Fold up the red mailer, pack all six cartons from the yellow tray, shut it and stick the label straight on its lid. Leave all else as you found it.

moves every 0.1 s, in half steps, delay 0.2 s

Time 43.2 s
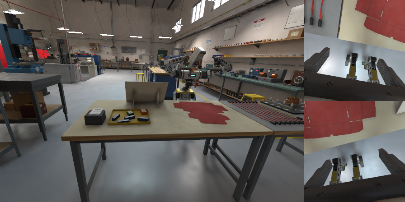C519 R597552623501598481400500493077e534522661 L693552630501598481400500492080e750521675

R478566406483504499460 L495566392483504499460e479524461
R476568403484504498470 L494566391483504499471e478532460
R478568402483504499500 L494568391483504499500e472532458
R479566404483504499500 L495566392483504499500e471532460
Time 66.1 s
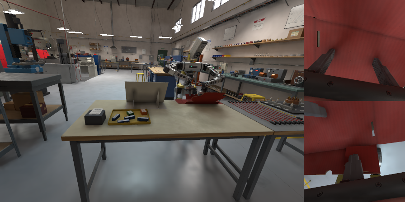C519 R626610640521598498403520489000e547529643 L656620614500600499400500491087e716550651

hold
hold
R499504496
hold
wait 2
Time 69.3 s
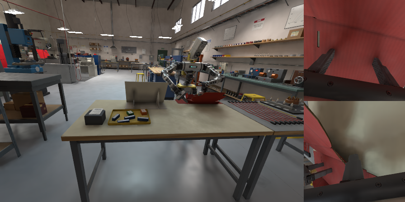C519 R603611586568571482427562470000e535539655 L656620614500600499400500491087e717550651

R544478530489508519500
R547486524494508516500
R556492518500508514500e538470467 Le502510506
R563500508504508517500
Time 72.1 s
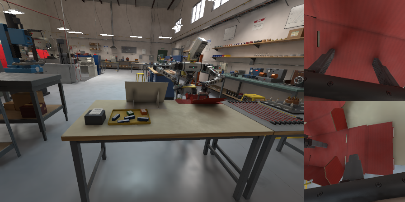C519 R596604627547574452412534466000e514529683 L656620614500600499400500491088e717550651

R500546558480508506500e501544523
R506554544476508507500e511556505
R509570521468512509500e528582484
R513570494470514508500
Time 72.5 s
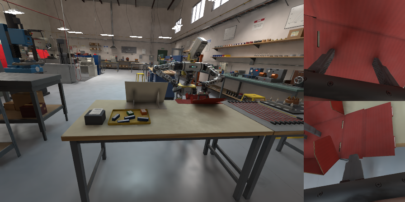C519 R596613638541569441409526467000e515539687 L656620614500600499400500491088e716550651

R513546465483508504500
R508512451
R502474463508494497500
R505448482518486491500
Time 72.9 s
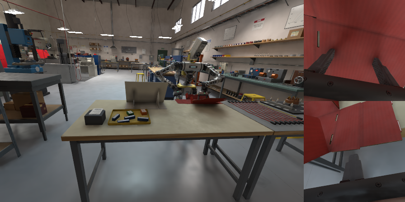C519 R598624634533559427406516470000e521551682 L656620614500600499400500491088e717550651

R517434489522478483500
R530436492525478481500
R543446495530484484500
R554456498535490491500e514464449
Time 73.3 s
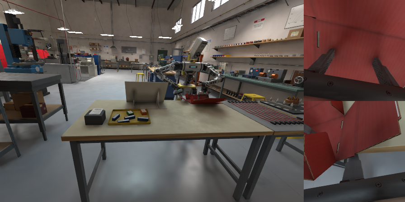C519 R600614631546565440412529463000e516539683 L656619614500600499401500490088e716550651

R564470498533496502500e534478425
R562484499527502511500e546494418
R540494502517504508500
R508496502503502501500
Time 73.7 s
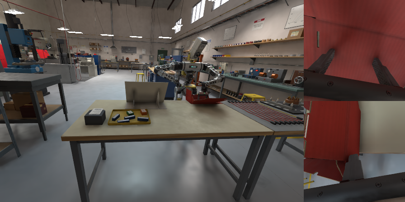C519 R612606631550576459414539467000e522535669 L656620614500600499401500490088e716550651

R462500504486500497500
R426502511477498498500
R421490522487498506500
R443476526504496517500
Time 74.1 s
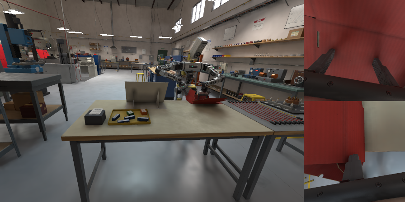C519 R606606632548575455413536467000e517534677 L656620614500600499401500490088e716550651

R482470517518488527500
R517468508525480534500
R536458517530476538500
R540448531531472542500e562460391 Le501510504
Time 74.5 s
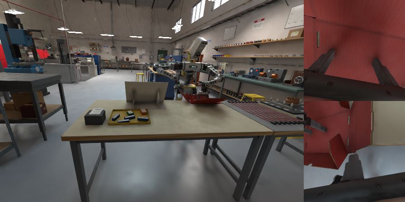C519 R601600636537586466411523462000e516528678 L656620614500600499401500490088e716550651

R541454528517464539500e571458397
R542468515502458532540e572466413 Le501508504
R544480502493454529540e576470423
R548486489489450527540
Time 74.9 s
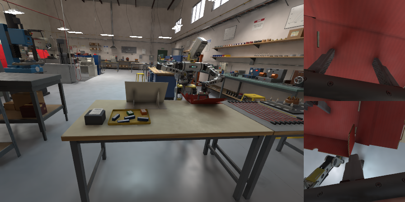C519 R608591642519597484417507445000e530520656 L656620614500600499401500490088e716550651

R549488484489450527529
R548490485491454526500
R531494489494470516500
R511498495
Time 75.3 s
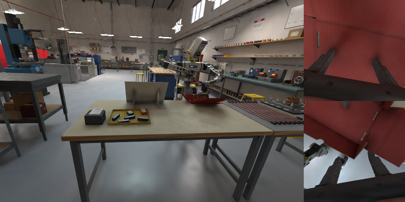C519 R619587640505598481443487419066e548515642 L656620614500600499401500490088e716549651

hold
hold
L507484510503502501500
L512442511503500501500
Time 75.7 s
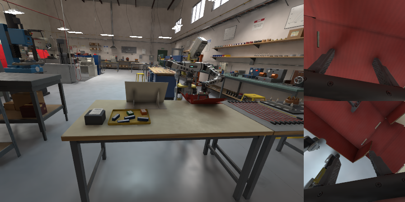C519 R621587639502598479451483414066e551514641 L656620614500600499401500490088e716549651

L517412508498498504500
R503502501498494501536 L526412517494498506460
R518514498499472506500 L548438528486500512460
R534526497499450510500 L564462539478502517460
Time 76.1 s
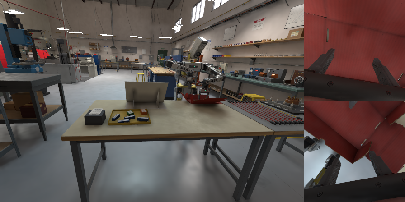C519 R621587639502598479452483414066e551514641 L659606616499600499401499489088e725543652

R542532498499440513500 L573474545473502521460
R542536498496440512500e554504480 L573476548473504521460
R534548497497448509500 L572480550473504521484
R525562498500462507500 L569488553473504521500
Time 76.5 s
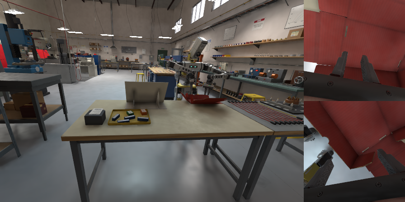C519 R628592638502598479488480403102e561516637 L674597625485597481402484491003e749541670

R514582500501480504500 L558510558477506520500
R504596499 L547534563481508518500
R500594500 L536550565481508515500
R498580501 L529556565483506514500
